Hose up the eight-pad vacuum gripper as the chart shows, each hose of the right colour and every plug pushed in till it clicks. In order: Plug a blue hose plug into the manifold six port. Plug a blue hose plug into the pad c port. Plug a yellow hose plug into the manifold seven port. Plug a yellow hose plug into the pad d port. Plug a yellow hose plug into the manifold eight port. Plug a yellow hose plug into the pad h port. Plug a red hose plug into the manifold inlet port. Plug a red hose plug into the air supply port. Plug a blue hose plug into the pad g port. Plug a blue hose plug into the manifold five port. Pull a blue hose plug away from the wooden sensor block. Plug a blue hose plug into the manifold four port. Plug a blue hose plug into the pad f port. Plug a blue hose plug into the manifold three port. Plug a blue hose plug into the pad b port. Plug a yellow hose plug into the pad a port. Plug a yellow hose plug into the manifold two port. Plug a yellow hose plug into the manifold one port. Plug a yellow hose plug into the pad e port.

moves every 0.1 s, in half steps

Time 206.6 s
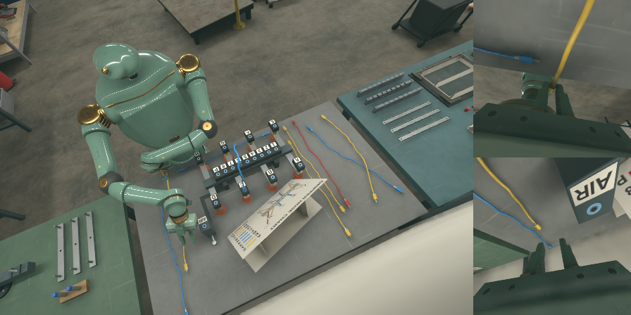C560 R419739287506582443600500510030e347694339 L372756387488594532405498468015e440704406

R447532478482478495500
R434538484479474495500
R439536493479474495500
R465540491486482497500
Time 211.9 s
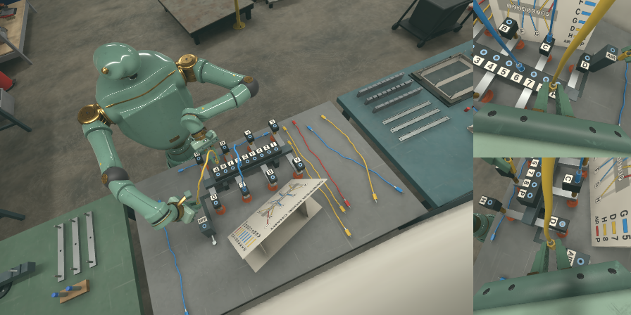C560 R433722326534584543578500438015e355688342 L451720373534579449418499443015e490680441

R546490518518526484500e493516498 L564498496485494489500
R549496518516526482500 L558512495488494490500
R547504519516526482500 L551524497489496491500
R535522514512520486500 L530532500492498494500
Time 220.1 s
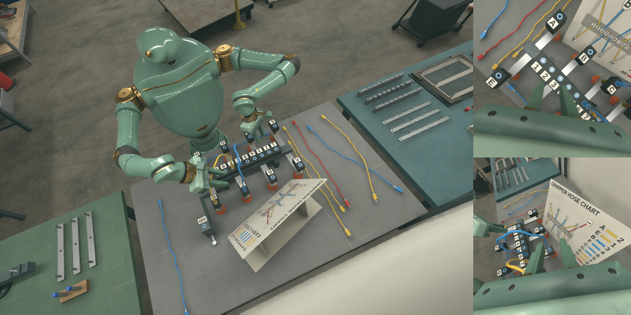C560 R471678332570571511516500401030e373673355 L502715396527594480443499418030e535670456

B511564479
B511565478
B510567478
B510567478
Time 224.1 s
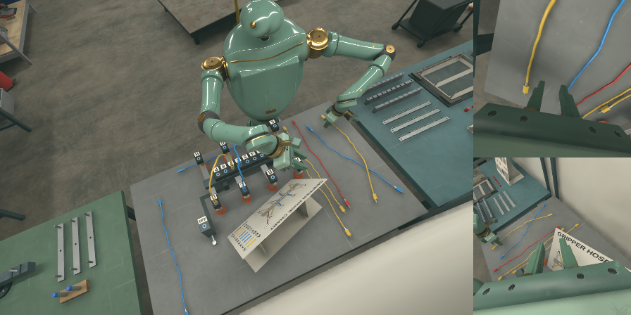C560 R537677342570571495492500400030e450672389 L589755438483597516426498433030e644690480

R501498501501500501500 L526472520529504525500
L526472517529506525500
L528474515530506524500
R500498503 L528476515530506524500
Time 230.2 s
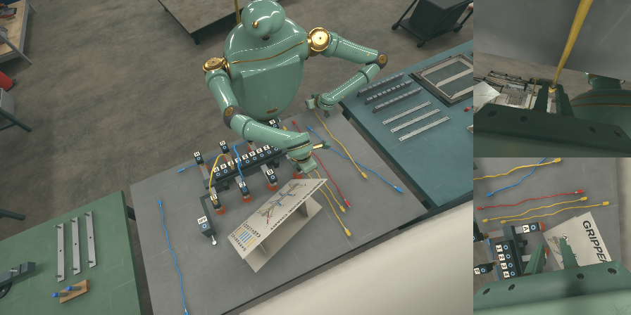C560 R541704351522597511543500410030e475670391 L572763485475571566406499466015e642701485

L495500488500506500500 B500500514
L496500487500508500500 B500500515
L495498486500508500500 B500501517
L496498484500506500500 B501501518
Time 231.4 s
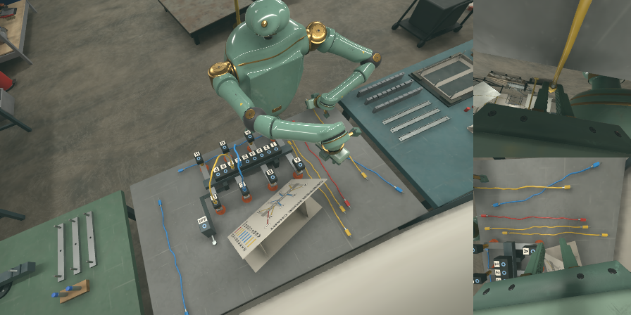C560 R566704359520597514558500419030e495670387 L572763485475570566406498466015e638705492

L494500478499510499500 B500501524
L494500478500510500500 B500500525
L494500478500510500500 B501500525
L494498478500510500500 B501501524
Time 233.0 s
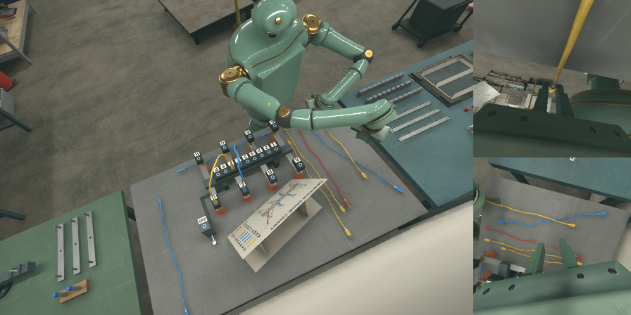C560 R601704379516597519577500436030e524669388 L572763485475570566406499466015e632706499

L498500491499504501500 B500500511
L497500494499504501500 B500500509
L497500494500504500500 B500500508
L497498494 B500500507
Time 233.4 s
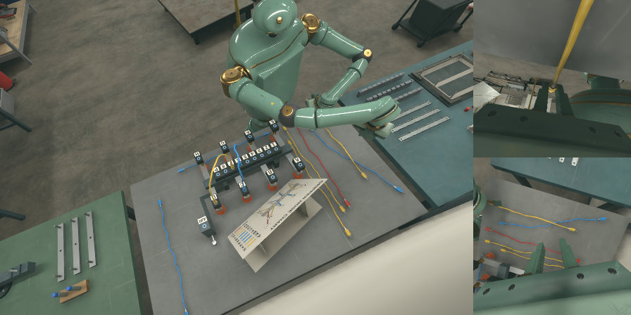C560 R604704382515597520579500438030e528669388 L572763485475571566406498466015e631706501

L497498497500502500500 B500500505
hold
L499500499
hold
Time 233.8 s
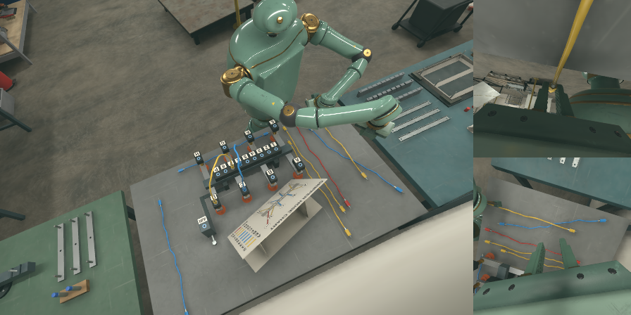C560 R605704383515597520579500439030e528669388 L572763485475571566406498466015e630706501

hold
hold
R497516503490490507500
R494532503481478512500
R496538504478474515500
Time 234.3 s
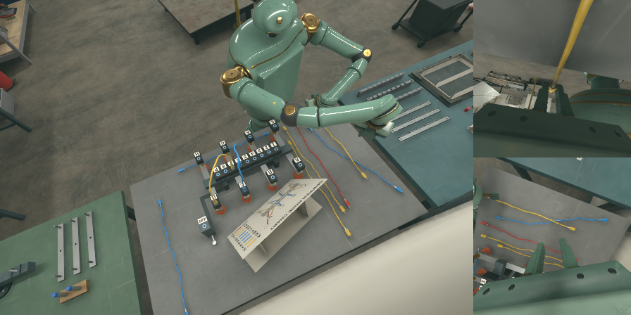C560 R604706383511598516582500443030e530670390 L572763485475571566406498466015e630706501

R497538503477474513500
R497538503475476512500
R496536501474476510500
R497538500474474510500
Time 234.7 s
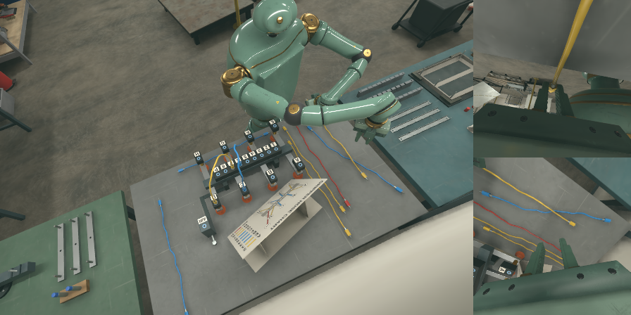C560 R603716383499600497593500462030e533674393 L572763485475571566406498466015e630706501

R500536500476474509500
R501536501474476507500
R501534501473476506500
R501536501474476505500
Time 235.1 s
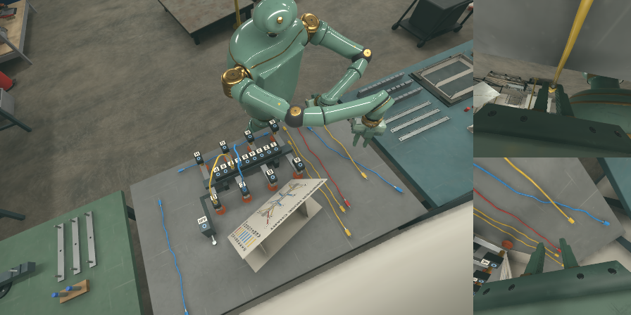C560 R603724382496597477598500481030e534679394 L572763485475571566406498466015e630706501

R501536501473476503500
R501536501474474502500
R501534501474474502500
R503532500473476500500
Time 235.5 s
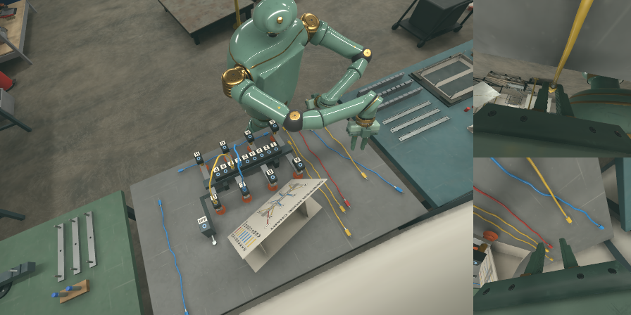C560 R603732382499592460600499497030e532685393 L572763485475571566406498466015e630706501

R506532500473476497500
R506534500475476496500
R508538500475474496500
R508542500473474495500
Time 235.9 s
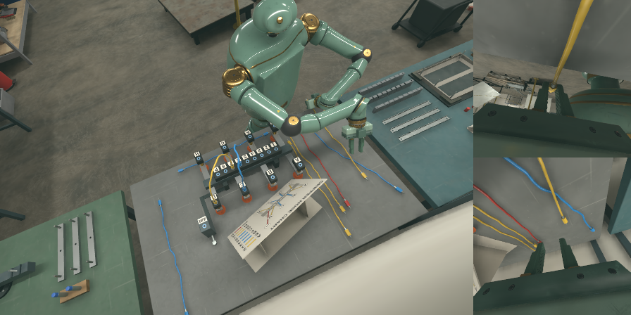C560 R605740382511580442598499518030e530691392 L572763485475571566406498466015e630706501

R507546499475476493500
R506548492482482495500
R508548485489488497500
R508540485494494497500
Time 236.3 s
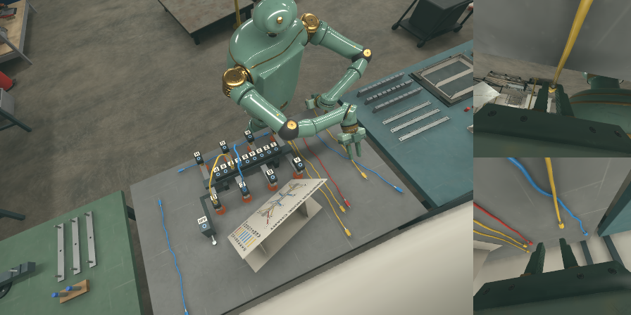C560 R607751379523571433595500532030e528698392 L572763485475571566406498466015e630706501

R506528489
R503512494
hold
hold
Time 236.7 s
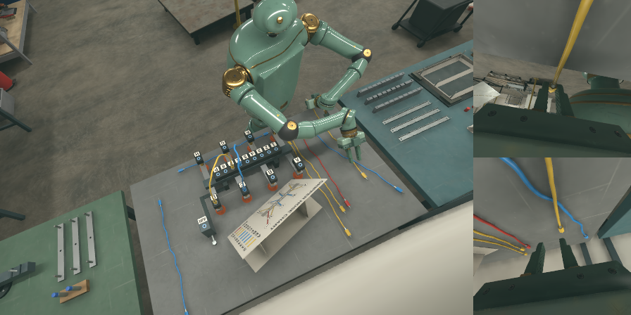C560 R608755378524570433594499533030e528699392 L572763485475571566406498466015e630706501

R525520483500492500500
R547542465500486500500
R550552457500486500500
R540550455500490500500
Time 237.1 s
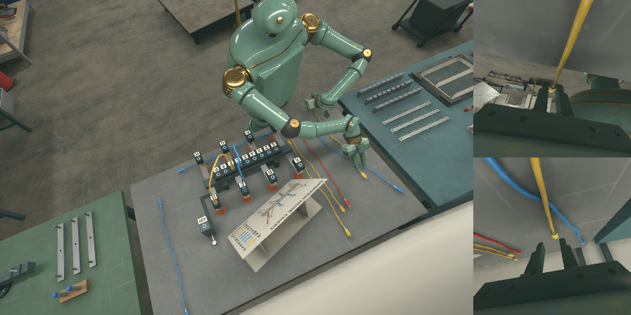C560 R616762372528570435592500539030e532701398 L572763485475571566406498466015e630706501

R526538463499494499500
R512526478
R505516487
R503510492
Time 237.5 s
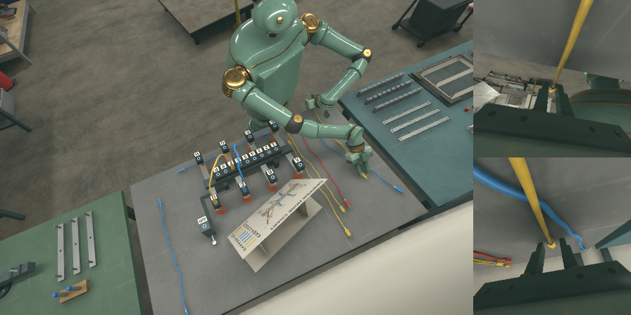C560 R619769366530570435591500542030e535704404 L572763485475571566406498466015e630706501

hold
hold
hold
R499500501500500500470
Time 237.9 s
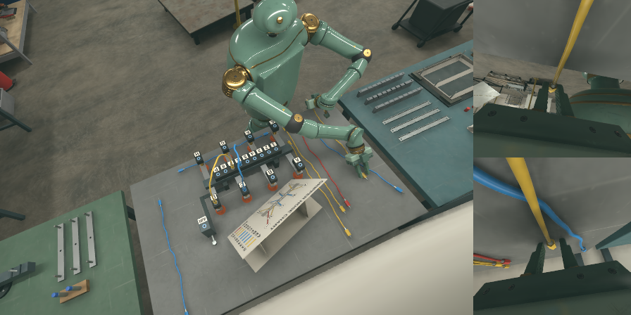C560 R620769365530570435591499542030e535704405 L572763485475571566406498466015e630706501

hold
hold
hold
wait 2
R486464499506506503500 L501486486490496495500
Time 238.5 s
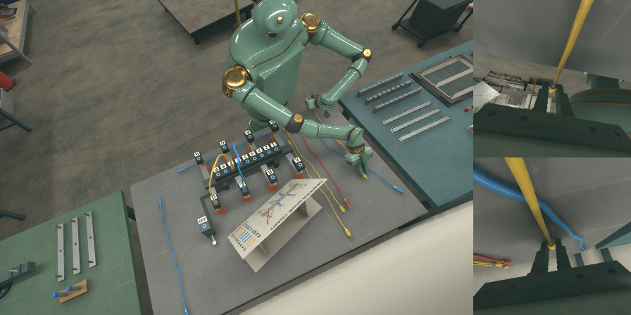C560 R619769366530570435591500541015e535704405 L572762485475571566406498466015e630706501

R469430499513514505500e480460445 L503472473479494492500
R453424497517522506500 L501466466475492490500
R443440500521528508500 L500468465476492492500
R443450503524530508500 L501470466478492491500
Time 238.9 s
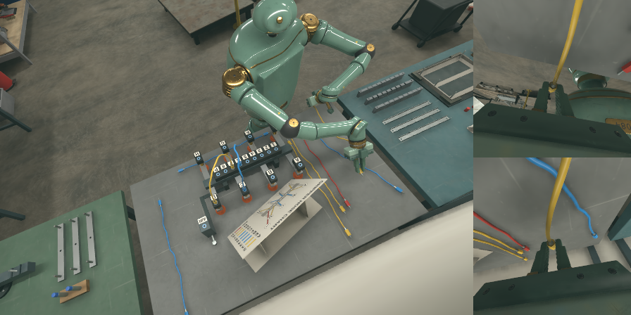C560 R611756366519578440596499528015e530697394 L572756478476582552408498461015e633701501

R443452503525530507500 L503470468476492489500
R443450506524530505500 L503468470476492489500
R441444513522530504500 L504466472476492489500
R441438524524530502500e475462466 L508466471476492489500
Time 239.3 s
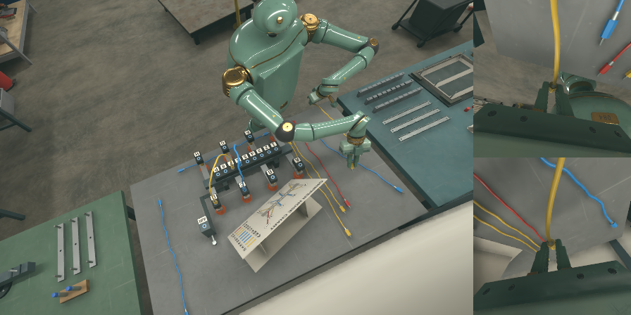C560 R597744368503589454600498504015e524692386 L573748471482593533411498455015e634695501

R438432533524532502500e470452465 L511466471476490489500
R434428541523530501500e465446464 L512468475478490488500
R431422549520530501500 L515466475478490488500
R430420554518528499500 L517464477479490486500e505476506
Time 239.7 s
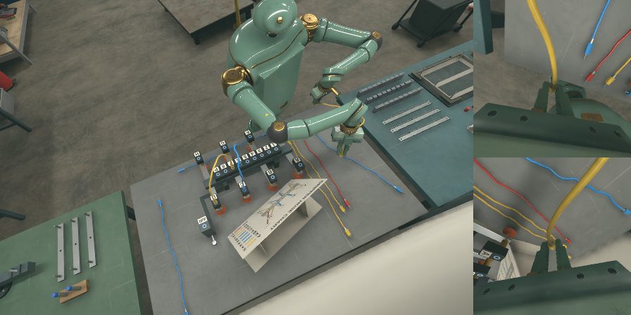C560 R583728378496595468598498482015e516681378 L576741465488598516414498449015e636689502

R432422556518528499500 L518464478479490486500
R436422561517526498500 L521464475479490486500
R441422563516524499500 L521462475479490486500
R442422561514524498500 L522460477478490485500
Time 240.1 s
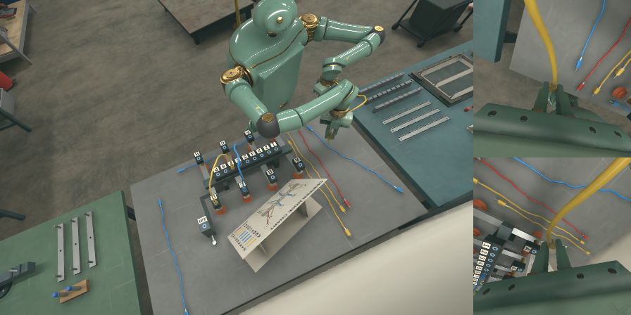C560 R570712391494598480593499464015e507664374 L581733460498600500418498442015e637683504

R442424561514526498500 L524460478479490484500
R439424561513524496500 L524462478481490485500
R441430557513522496500 L522464480482490486500
R460456536509514498500 L513476488489494491500
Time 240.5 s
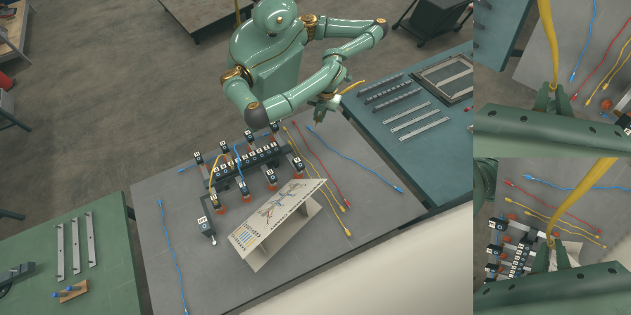C560 R558697403495599489586499449015e497649374 L586725456509599486422498437015e638675505

R485484514 L504492496496498496500
hold
hold
hold
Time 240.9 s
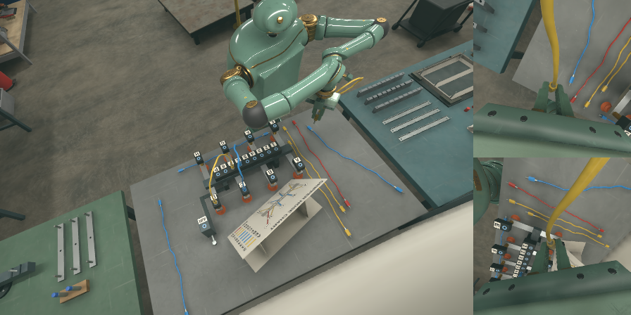C560 R558697403494599490586500449015e496648374 L586725456510598486423499437015e638674504

hold
R499498501 L499498501
L499498501
hold
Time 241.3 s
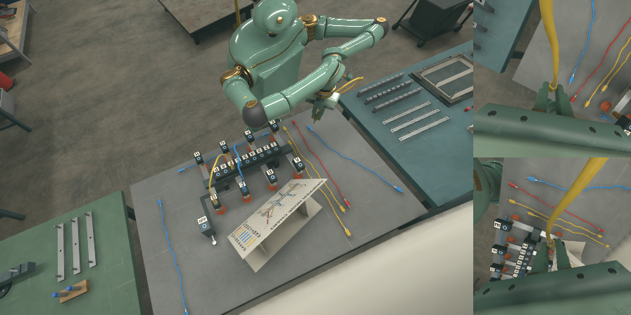C560 R557696403494599490586500449015e496647374 L586725456510598486423499437015e638674504

hold
L499500501
B500499496
B499496487
B497492474
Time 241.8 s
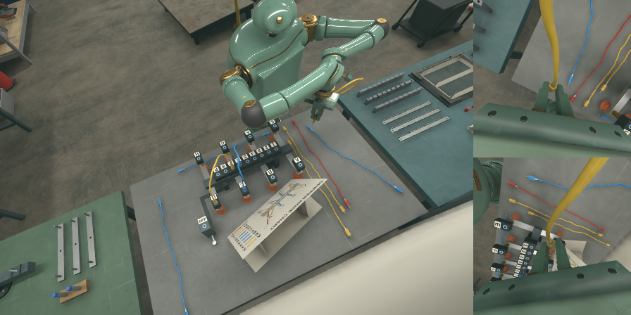C560 R556696402494599490585500447015e493647374 L585725454510598485422498438015e637674502

B496489462
B495486452
B494483443
B493481435
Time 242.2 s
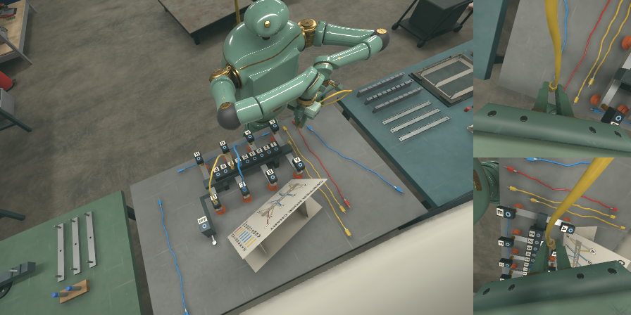C560 R536696394493599491577500436015e471647375 L572725442507598484414498450015e631674481

B492479429
B492478425
B492477422
B492477424
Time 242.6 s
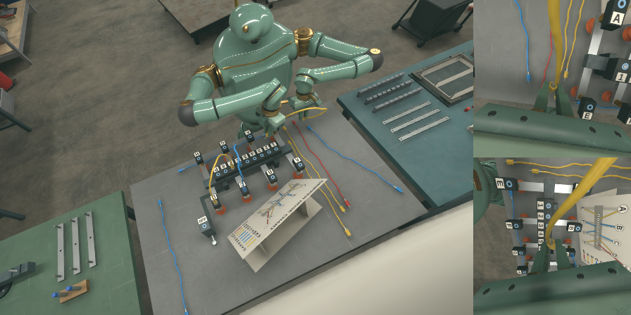C560 R503696387491599493560500420015e435647383 L549725425504598483405499470015e615674451

B492478426
B492480431
B493482438
B495484446
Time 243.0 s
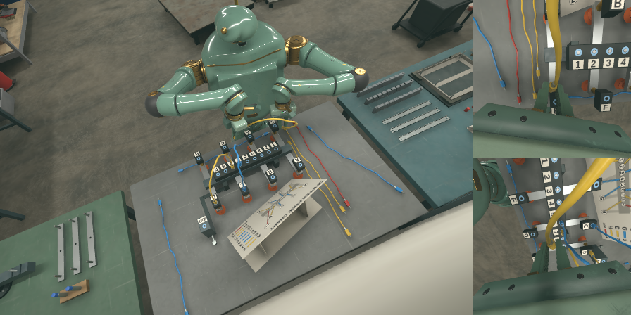C560 R471696387490599495543500410015e404648397 L524725415500598483400499490015e594674426

B496486456
B497490467
B498494479
hold
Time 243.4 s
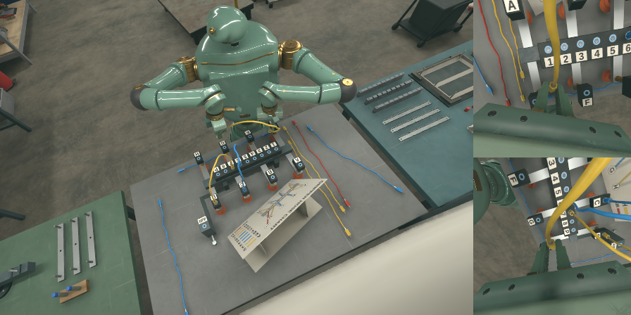C560 R455696389490599496533500406015e390648407 L511725412499598483400499501015e582674415

hold
hold
hold
hold
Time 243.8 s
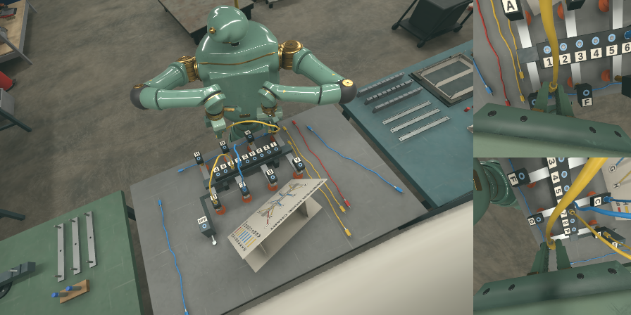C560 R456696390489599496533500405015e390647407 L511725412498598483400499501015e582674415

hold
hold
hold
hold
R479528489503510489500 L464496493494498500500
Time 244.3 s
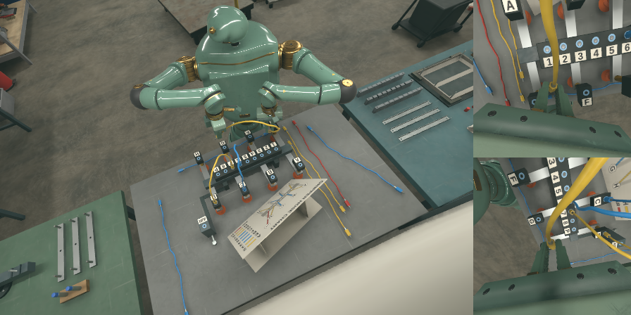C560 R456697389490599496532500405015e390647407 L510725412498598482400498501015e582674415

R460556474507522478500 L427494483489498500500
R448572469507526472500 L407496479489498500500
R452572471504526472500 L410498482487498501500e408496462
R460568474503526473500 L419498485486498502500
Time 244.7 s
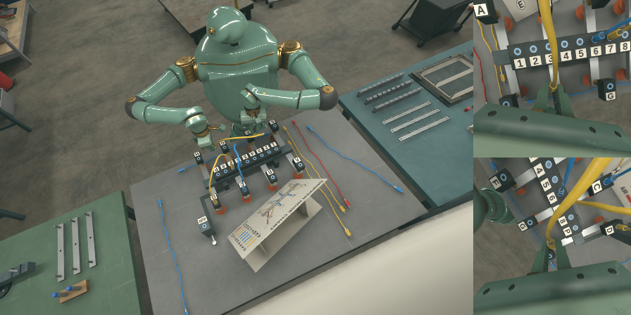C560 R446712383510599501513500401015e375664410 L492725407500596473400499499015e563670406

R463562474503526473500 L421500485486498502500
R459558476500528473500 L419498482487498501500
R457552480498528474500 L417496481487498501500e413498490
R461542487498526474500 L417494478484498501500
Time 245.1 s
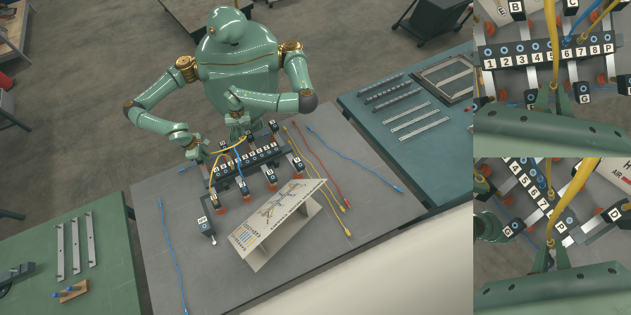C560 R437724377530596498492500400015e362678419 L474725403500593464400499497015e544669402

R464530493497526473500 L418494472484498501500
R467518500495528474500 L419490465482498501500
R471508507494530476500 L424488458479496500500e426500508
R475496514493528477500 L437486446476496500500e440508509
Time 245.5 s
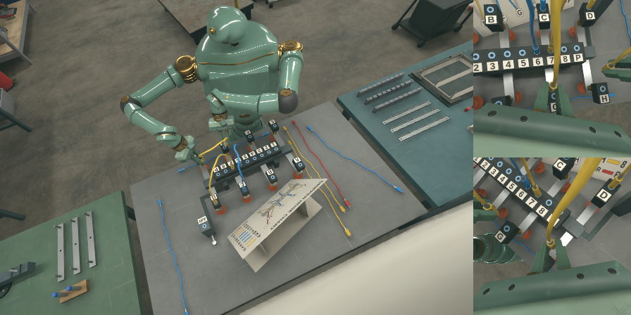C560 R430728377545588486471500404015e352683432 L457723395502588452400500494015e525667403

R478488520493528477500 L455488433473496500500e456510508
R480480526491528476500 L484486420472494499500e481510503
R482478530490528477500 L510488413470494497500
R480480535490530480500 L521498413470494497500
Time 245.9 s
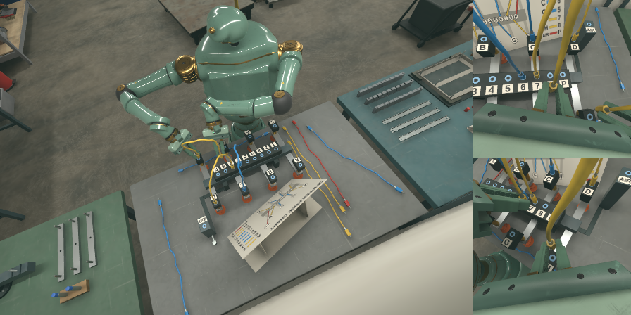C560 R426723382555578469451500413015e343681449 L454721377507576435401500490015e520669404

R479490533488528481500 L519512423475494499500
R483512523491520484500 L514528450483496499500
R492532512495512491500 L508536476492500500500
R498534504497506497500 L505534490
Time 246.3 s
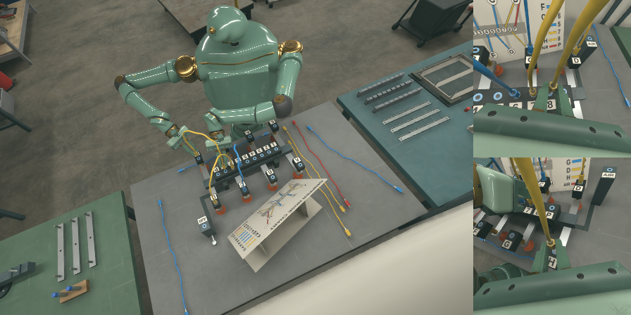C560 R423727386557571457439500420015e340678462 L456727368508569428401499488015e521675404

R500528503 L504524496
R499518501500500500500 L503516500
R500510500 L501506501
R500504500
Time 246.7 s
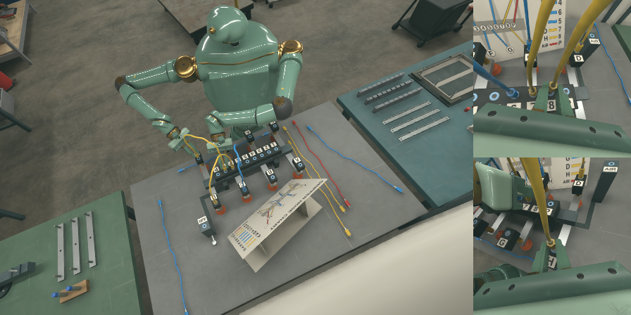C560 R423730386557570457439500421015e340679462 L457730368508569428401499488015e521677404

hold
hold
hold
L500500500
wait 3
R500502503 L498500504
R498506504 L498502507
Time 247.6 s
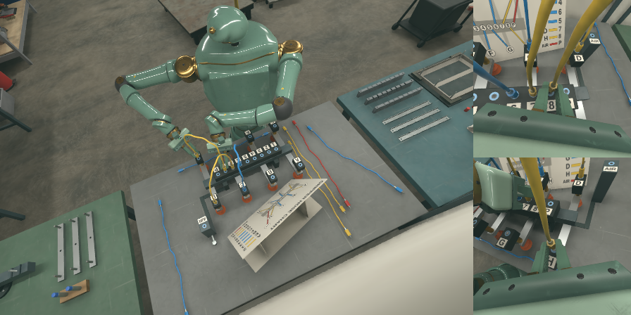C560 R423731386557570457439500421015e340679462 L457730368508569428401499488015e521677404

R498508504 L498506507
R500508503 L498508504
R501510501 L499510501
R500512500 L500512500
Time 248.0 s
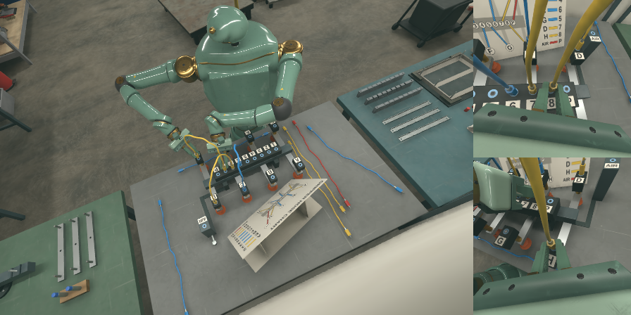C560 R422732387557570457439500421015e340679462 L456731369508569428401499488015e520678404

hold
hold
hold
R501510501 L500510503
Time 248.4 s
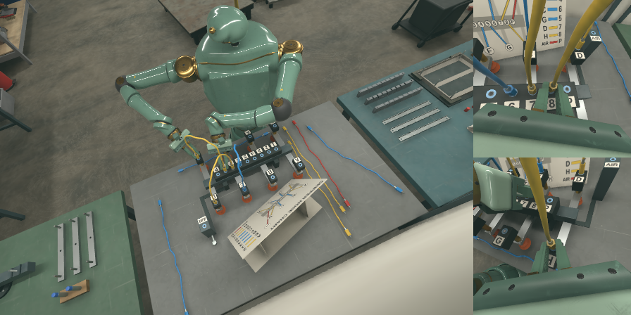C560 R422733386557570457439500421015e340679462 L456733369508568427401499488015e520679404

R500518500 L500516503
R500524503 L500520503
R501526504 L500522503
L500522503
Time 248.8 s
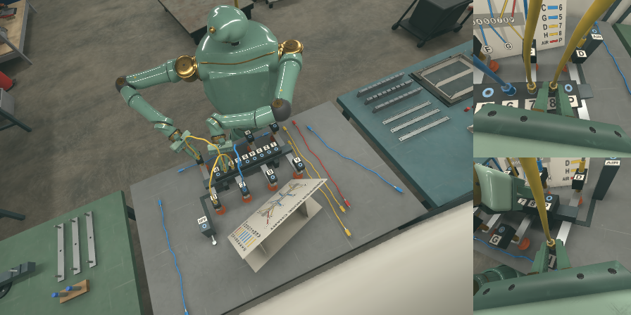C560 R422736386557569455439499421015e340680462 L456735369508567426401499488015e520681404

L500514503
R500508503 L500506503
R500500503 L500498503
L501496504
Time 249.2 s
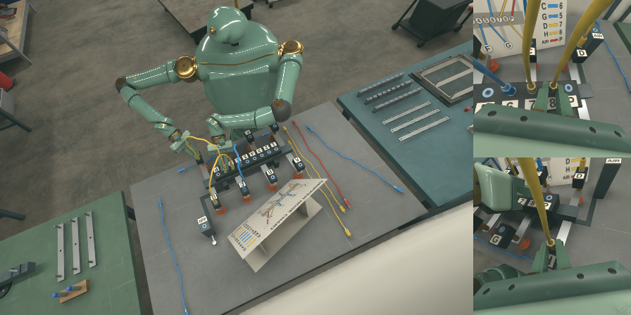C560 R422736386557570457439500421015e340680462 L456735369508568428401499488015e520681404

R501498504
hold
hold
hold
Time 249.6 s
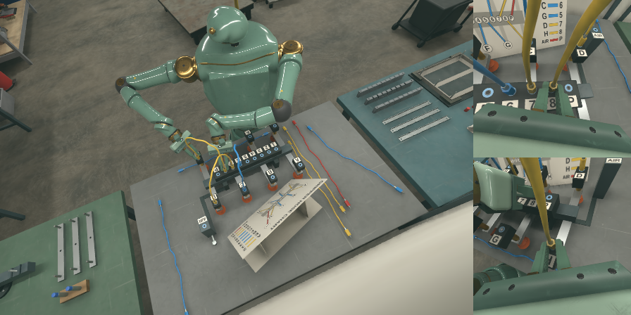C560 R422736386557570457439500421015e340680462 L456735369508569428401499488015e520681404

hold
hold
R501498504500500500515 L500496506500498500515
hold
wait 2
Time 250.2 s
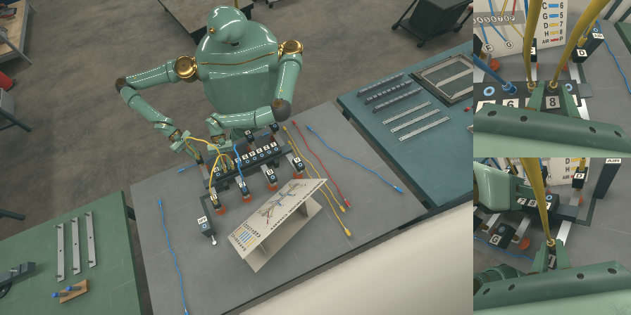C560 R423736387557570456439500421020e340680462 L456735369509569428401499487030e520680404

hold
hold
R488482508 L500488511
R466450523501498501500 L497466535
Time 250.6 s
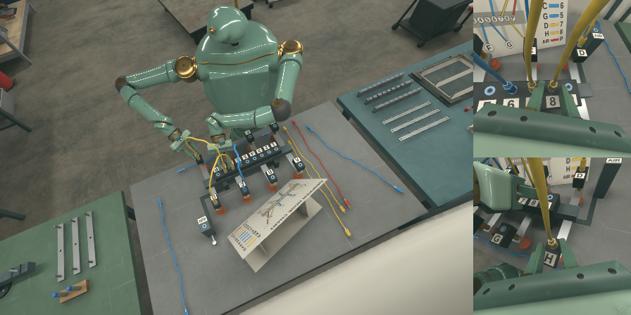C560 R422734387557570457439500421030e340679463 L456734370509569428401499487030e520680404

R455428519504494504500 L501450551501500499500
R462422494507486507500 L509444554504500499500
R475426461509480513500 L521446543507500499500
R486428440509476516500 L534446531508500500500
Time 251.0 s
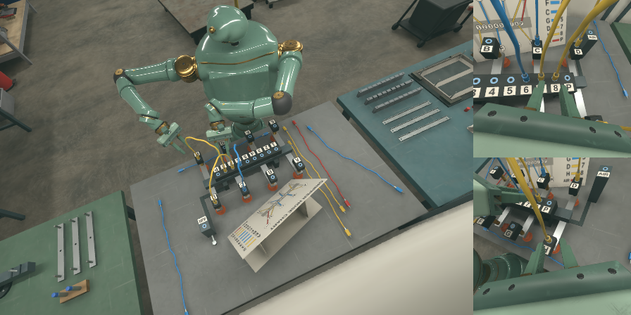C560 R413719386556575465446500416030e339675466 L458722381508570430401500488030e521670404

R501426436509476516500 L546446523513500502500
R520422439509476516500e534508380 L554446518515500502500
R537424442506478516500e545496377 L555454515518498502500
R549432450505480514500e552486388 L552464512523498501500
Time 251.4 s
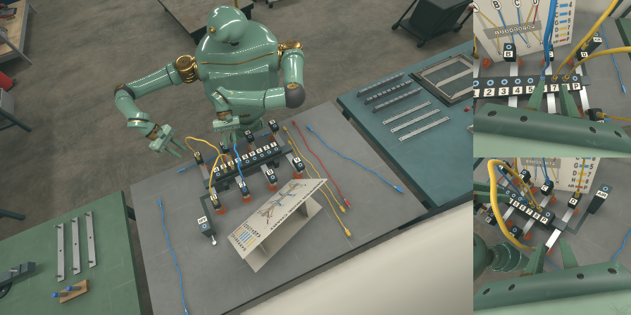C560 R415705375552582478460501408030e346677442 L467712385506576436401499489030e533660404

R558438460505484514500 L542474510525500501500
R565438465504484513500 L529484506527500503500
R571438468502486511500 L521494505527498503500e533516497
R571440468501486510500 L517500504527498503500e523516498
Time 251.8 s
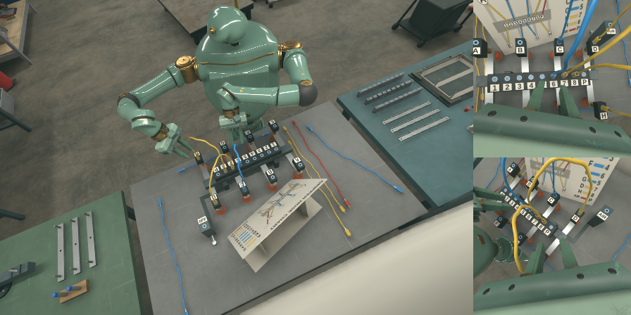C560 R430690366546588488474501404030e360671422 L475708386505588453401499488030e542660403

R571440468501486510500 L513502502527500503500e523516498
R573438471501486510500 L511504503525500504500e518512499
R573438474501488510500 L511508503525500504500e516514499
R573438474501488510500 L508506503525500504500e513514499
